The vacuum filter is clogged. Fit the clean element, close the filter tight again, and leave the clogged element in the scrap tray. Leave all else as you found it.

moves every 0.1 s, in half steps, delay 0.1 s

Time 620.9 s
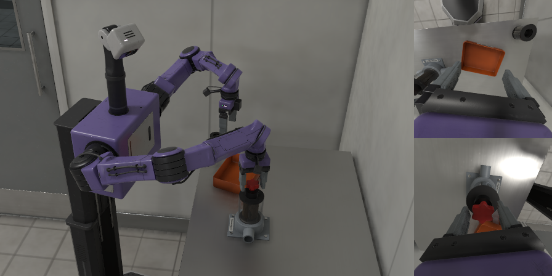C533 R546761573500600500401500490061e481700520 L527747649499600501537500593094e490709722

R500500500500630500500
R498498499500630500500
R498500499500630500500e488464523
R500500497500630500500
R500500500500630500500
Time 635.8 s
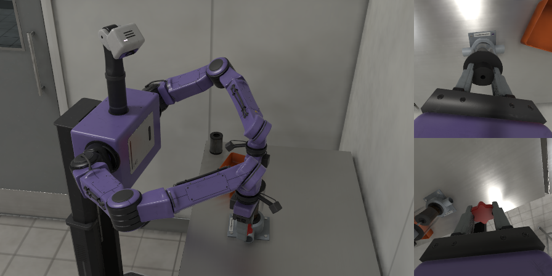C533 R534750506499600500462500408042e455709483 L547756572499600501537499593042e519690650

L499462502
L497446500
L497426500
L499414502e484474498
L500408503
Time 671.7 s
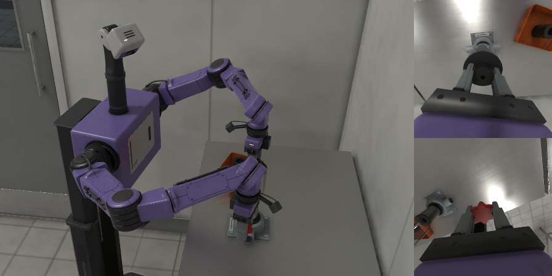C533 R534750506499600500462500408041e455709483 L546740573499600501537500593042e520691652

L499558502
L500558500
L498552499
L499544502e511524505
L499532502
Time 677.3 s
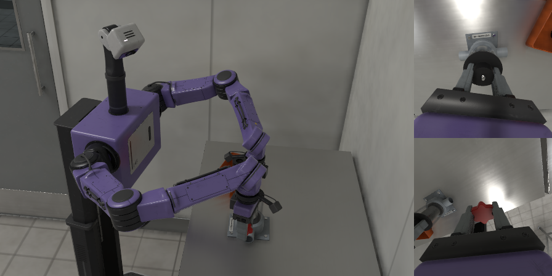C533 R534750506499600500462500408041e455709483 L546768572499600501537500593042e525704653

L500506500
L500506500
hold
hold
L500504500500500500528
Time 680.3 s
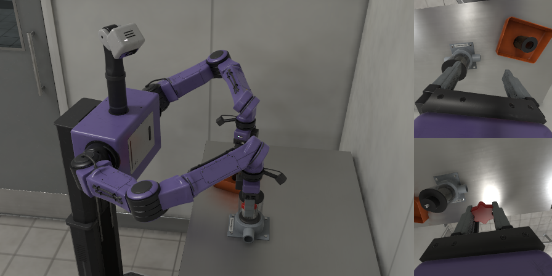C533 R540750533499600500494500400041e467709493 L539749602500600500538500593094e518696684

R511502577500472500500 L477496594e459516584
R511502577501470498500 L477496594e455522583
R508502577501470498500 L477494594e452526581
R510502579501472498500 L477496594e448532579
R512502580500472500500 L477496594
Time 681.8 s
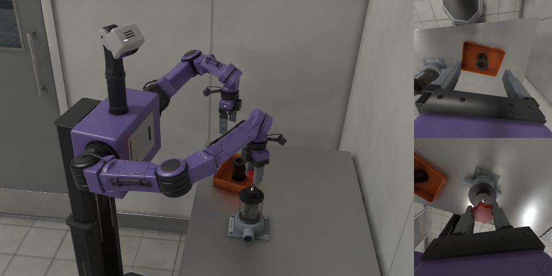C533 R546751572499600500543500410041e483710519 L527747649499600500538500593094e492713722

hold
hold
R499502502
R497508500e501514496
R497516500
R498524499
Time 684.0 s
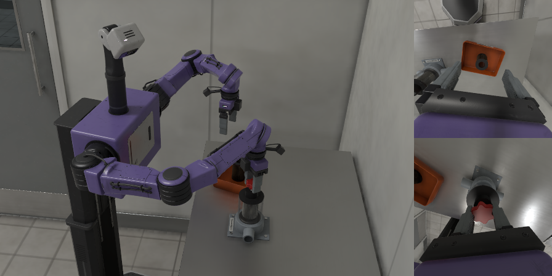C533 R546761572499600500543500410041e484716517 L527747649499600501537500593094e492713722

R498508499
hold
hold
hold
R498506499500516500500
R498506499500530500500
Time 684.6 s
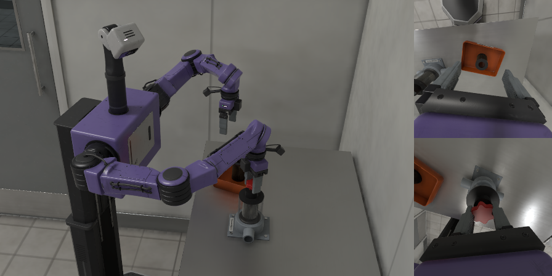C533 R546761572499600500543500410041e484716517 L527747649499600500537500593094e492713722

R498506499500542500500e500494500
R498506499500546500500
R498504499500548500500
R498504499500548500500
R498504499500546500500
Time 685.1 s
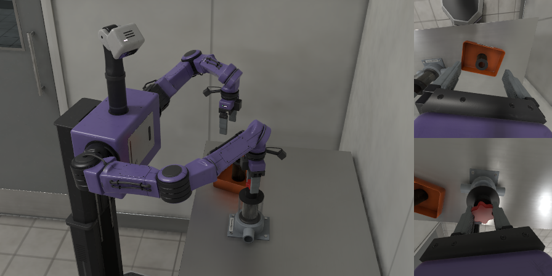C533 R546761572499600500513500401041e484714517 L527747649499600500537500593094e492713722

R498504499500546500500
R498504499500546500500e498492499
R498504499500546500500
R498504499500546500500
R497504500500548500500
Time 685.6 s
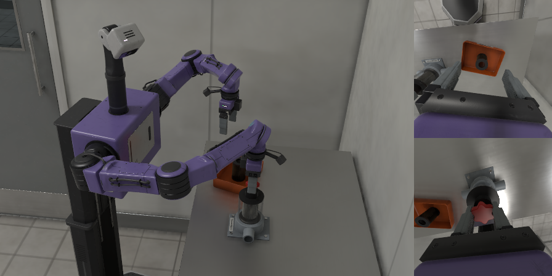C533 R546761572499600500480500402041e483711517 L527747649499600501538500593094e492713722

R497504500500548500500
R499504502500546500500
R497506500500546500500e499492502
R497506500500546500500
R499506502500548500500
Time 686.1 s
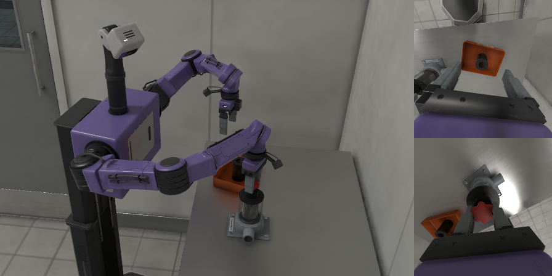C533 R546761572499600500448500415041e482707518 L527747649499600501538500593094e492713722

R499504502500548500500
R499504502500546500500
R500504500500546500500
R500504500500546500500e499492502
R500504500500548500500
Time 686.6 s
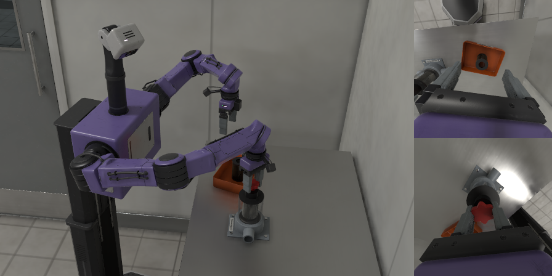C533 R546761573500600501422500437041e482704519 L527747649499600501537500593094e492713722

R500504500500548500500
R500504500500546500500
R498506499500546500500
R498506499500546500500
R498506499500548500500e498490503
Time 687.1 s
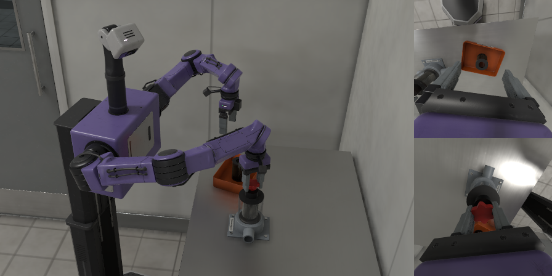C533 R546761573500600501405500467041e481701519 L527747649499600501538500593094e492713722

R500506500500548500500
R500506500500546500500
R498504499500546500500
R498504499500546500500
R498504499500548500500e499490504
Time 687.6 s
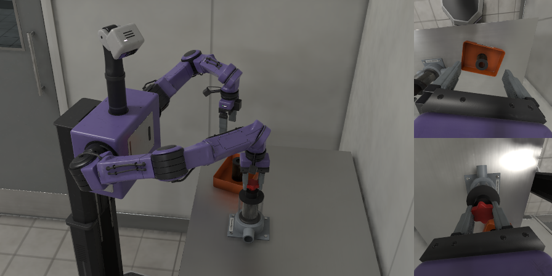C533 R546761573500600501400500501041e481698521 L527747649499600501537500593094e492713722

R500504500500548500500
R500504500500546500500
R500504500500546500500
R498506499500546500500
R498506499500548500500
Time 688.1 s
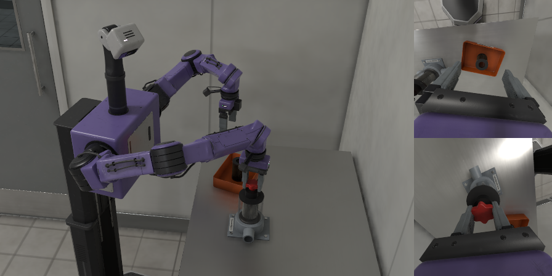C533 R546761573500600501406500535041e480696522 L527747649499600501538500593094e492713722

R498504499500546500500
R498504499500546500500e500492507
R498504499500546500500
R498504499500548500500
R498504499500548500500
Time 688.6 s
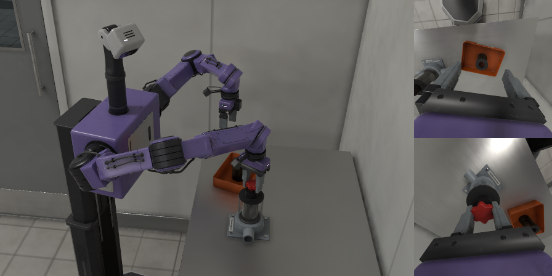C533 R546761573501600501424500564041e479693523 L527747649499600501537500593094e492713722

R500504500500548500500
R500504500500546500500
R500504500500546500500
R498504499500546500500
R498504499500548500500e498492506
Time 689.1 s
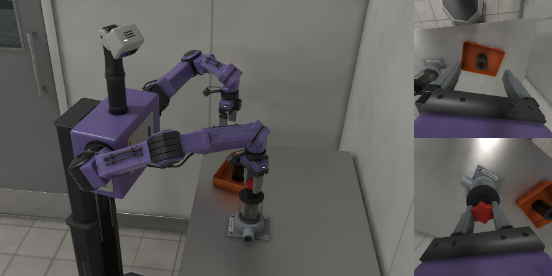C533 R546761573501600500450500587041e478689526 L527747649499600501537500593094e492713722

R498506499500548500500
R498504499500546500500
R498504499500546500500
R498504499500546500500
R498504499500546500500
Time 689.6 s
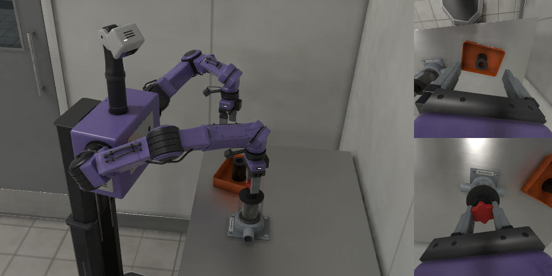C533 R547761572501600500482500598041e477687528 L527747649499600501538500593094e492713722

R498504499500546500500
R498506499500548500500
R498506499500548500500
R498504499500548500500e497494510
R498504499500546500500
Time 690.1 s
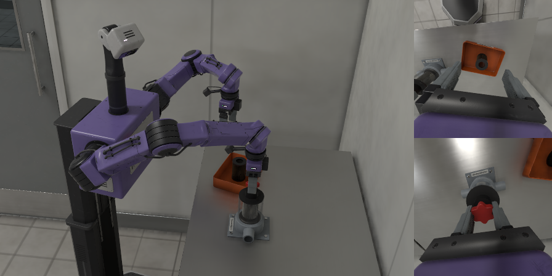C533 R547761572501600500517500599041e476684532 L527747649499600501537500593094e492713722

R500504500500546500500
R500504500500546500500
R500504500500548500500
R500504500500548500500
R500504500500546500500
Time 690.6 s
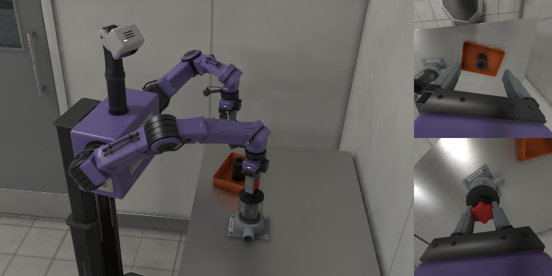C533 R547761572501600500549500587041e475682534 L527747649499600501537500593094e492713722

R500504500500546500500
R500504500500546500500
R500504500500546500500e497494510
R498504499500548500500
R498504499500548500500
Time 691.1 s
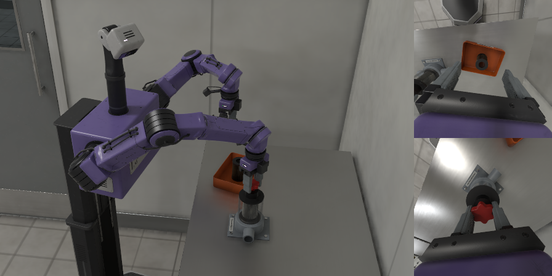C533 R547761572501600499575500566041e474680538 L527747649499600501538500593094e492713722

R498504499500548500500
R498504499500546500500
R498504499500546500500
R498504499500546500500
R498504499500546500500
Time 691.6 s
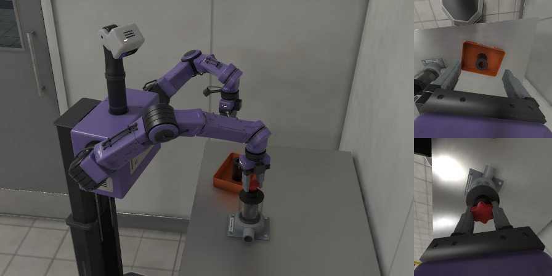C533 R546761572500600499593500536041e473679541 L527747649499600501537500593094e492713722

R498504499500548500500
R498504499500548500500e497498510
R498504499500546500500
R498504499500544500500
R498506499500532500500
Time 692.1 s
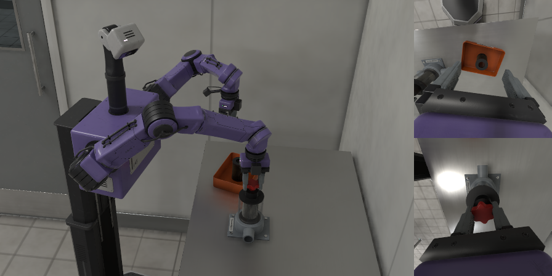C533 R546761572500600499600500503041e472678544 L527747649499600500537500593094e492713722

hold
hold
hold
R498500499
R498494499
hold
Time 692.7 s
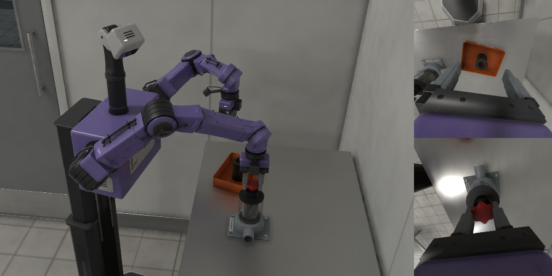C533 R546761572500600499600500492041e472677546 L527747649499600500537500593094e492713722

hold
hold
R498494499500500500520
hold
hold
hold
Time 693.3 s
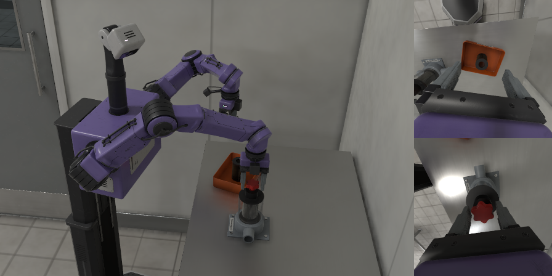C533 R546761572500600499600500492062e472677546 L527747649499600501537500593094e492713722

R500502500500498500500
R502504501500484500500
R500506500500464500500
R500504500500430500500
R498502499500400500500
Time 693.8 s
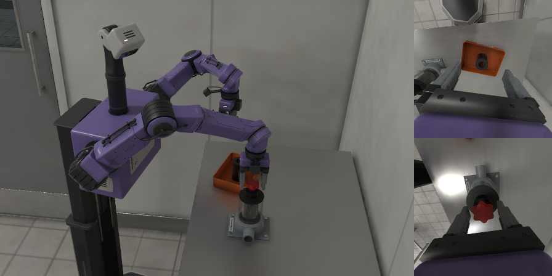C533 R546761572500600499600500501061e472677545 L527747649499600500538500593094e492713722

R500500500500380500500e514518453
R500500500500372500500
R500500500500370500500
R500500500500370500500
R498500499500370500500e514530456
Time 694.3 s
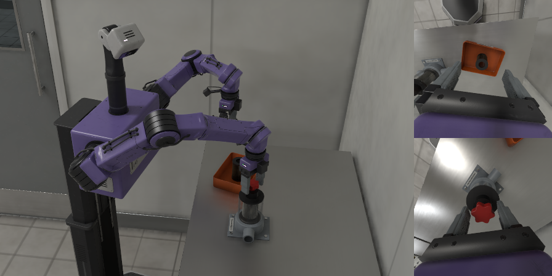C533 R547761572501600499566500575062e475681536 L527747649499600500538500593094e492713722

R500500500500370500500
R500500500500370500500
R500500500500370500500e515534466
R500500500499370502500
R500502500500370500500
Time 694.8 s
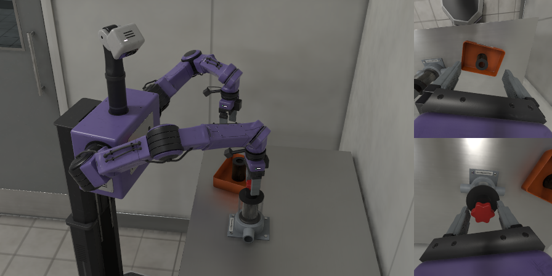C533 R547761573501600500474500597062e477687528 L527747649499600500537500593094e492713722

R500502500500370500500e513540472
R500500500500370500500
R500500500500368500500e513544475
R501500498500370500500
R500502500500370500500e510542480
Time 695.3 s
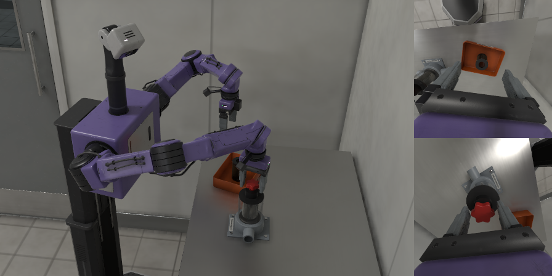C533 R546761573500600501405500532062e480695522 L527747649499600500537500593094e492713722

R500500500500370500500
R500500500500370500500e509544484
R500498500500370500500
R500500500500370500500
R498500499501370498500e509540491
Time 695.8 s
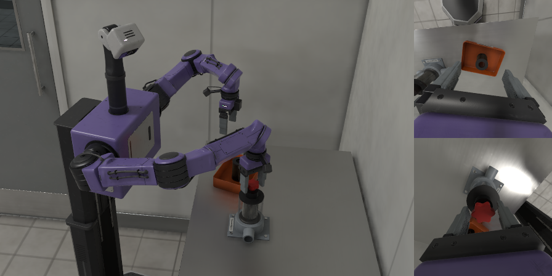C533 R546761573499600500420500440062e482705519 L527747649499600500538500593094e492713722

R498500499501370498500
R498500499500368500500e504548491
R500500500500368500500
R500500500500376500500
R500500500500414500500
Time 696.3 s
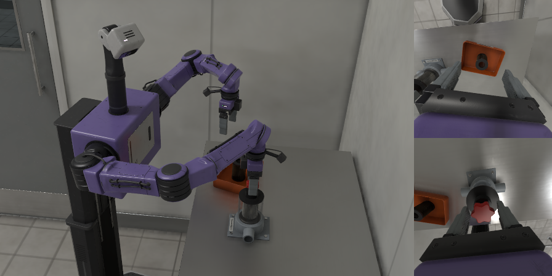C533 R546761572499600500506500400062e483713517 L527747649499600501537500593094e492713722

R500500500500456500500
hold
hold
hold
R500500500500500500460
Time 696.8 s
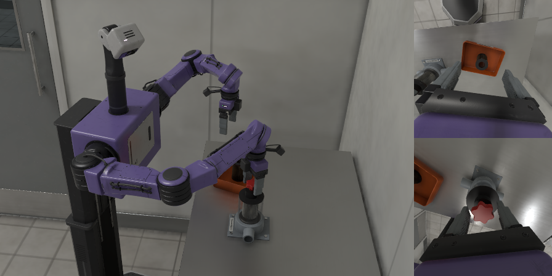C533 R546761572499600500543500410061e484716517 L527747649499600501537500593094e492713722

R500500500500500500460
R498500499500500500460
R498500499500500500490
R498500499500506500490
R498500499500532500490e500498500
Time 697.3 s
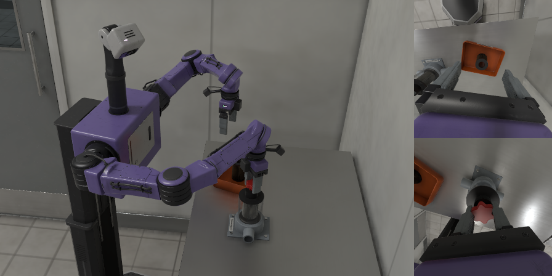C533 R546761572499600500543500410042e484716517 L527747649499600500537500593094e492713722

R498500499500564500500
R498500499500586500500
R498500499500596500500e496472499
R498500499500598500500
R498500499500598500500
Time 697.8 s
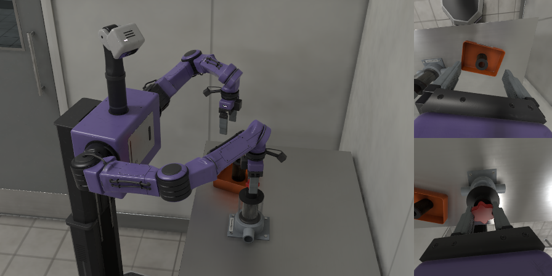C533 R546761572499600500493500400041e483713517 L527747649499600501537500593094e492713722

R498500499500596500500e495470504
R498500499500596500500
R498500499500596500500
R498500499500598500500e495470506
R498500499500598500500
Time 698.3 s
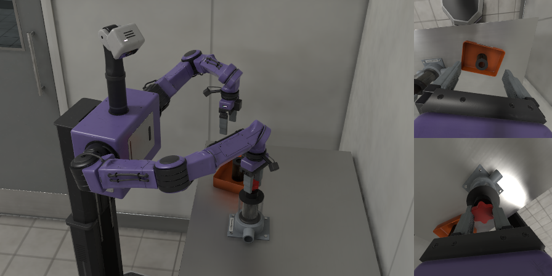C533 R546761572499600501429500430041e482706518 L527747649499600501537500593094e492713722

R498500499500598500500
R498500499500596500500e495472511
R498500499500596500500
R498500499500596500500
R500500500500598500500e494472515
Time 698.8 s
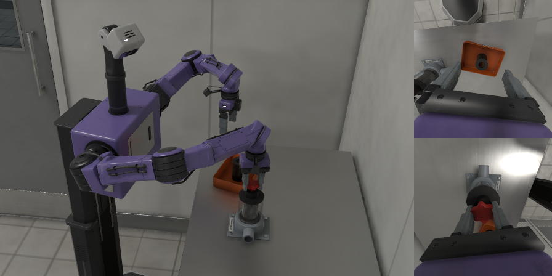C533 R546761573500600501400500495041e481700520 L527747649499600500537500593094e492713722

R500500500500598500500
R500500500500598500500
R500500500500596500500e494472518
R500500500500596500500
R500500500500596500500
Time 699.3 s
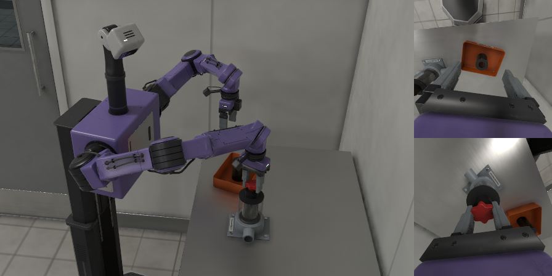C533 R546761573501600501423500563041e479693523 L527747649499600501538500593094e492713722

R500500500500598500500e492474521
R500500500500598500500
R500500500500598500500
R500500500500596500500
R500500500500596500500e491478526
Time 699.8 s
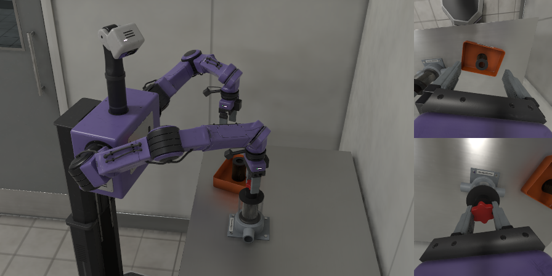C533 R547761572501600500485500599041e477687528 L527747649499600501538500593094e492713722

R500500500500596500500
R500500500500598500500
R500500500500598500500
R500500500500596500500e492482529
R500500500500596500500
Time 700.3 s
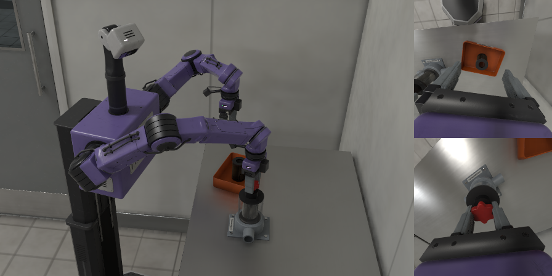C533 R547761572501600500554500584041e475682535 L527747649499600501537500593094e492713722

R500500500500596500500
R500500500500598500500
R500498500500594500500
R500498500500580500500e492490524
R498498499500564500500
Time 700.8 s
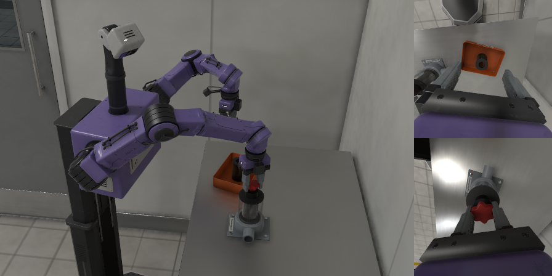C533 R546761572500600499596500528041e473678542 L527747649499600501537500593094e492713722

R498500499500552500500
R498500499500544500500
R498500499500530500500
R498500499500516500500
hold
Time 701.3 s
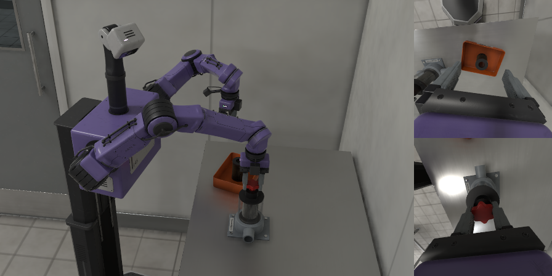C533 R546761572500600499600500493041e472677546 L527747649499600501537500593094e492713722

hold
hold
R498500499500500500520
hold
hold
hold
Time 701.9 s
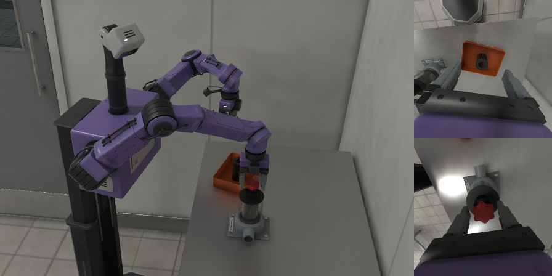C533 R546762572500600499600500492061e472677546 L527747649499600501537500593094e492713722

R500500500500492500500
R502500501500476500500
R500500500500448500500
R500500500500414500500
R500500500500388500500e512518457
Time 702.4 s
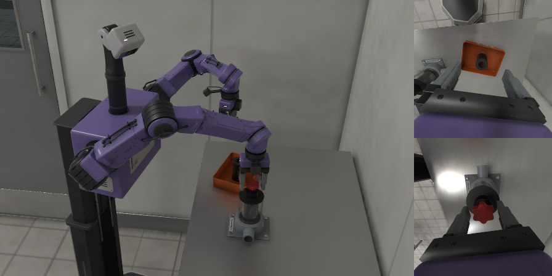C533 R546762572500600499599500511061e472677545 L527747649499600500538500593094e492713722

R500500500500374500500
R501500498500370500500
R501500498500370500500
R500500500500370500500e514528456
R499500502500370500500
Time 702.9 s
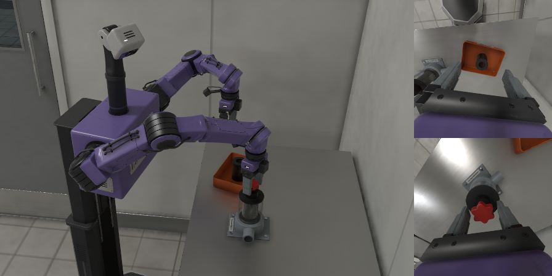C533 R547762572501600500550500587061e475681536 L527747649499600500537500593094e492713722

R498500499500370500500
R498500499500370500500e515534462
R498500499500370500500
R500500500500370500500
R500500500500370500500e513538472
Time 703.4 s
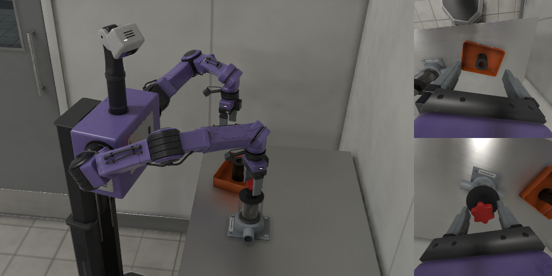C533 R546761573501600500456500590061e478688527 L527747649499600500538500593094e492713722

R500500500500370500500
R500500500500368500500e513544475
R501500498500368500500
R500500500498370499500
R498500499498370499500e510540483
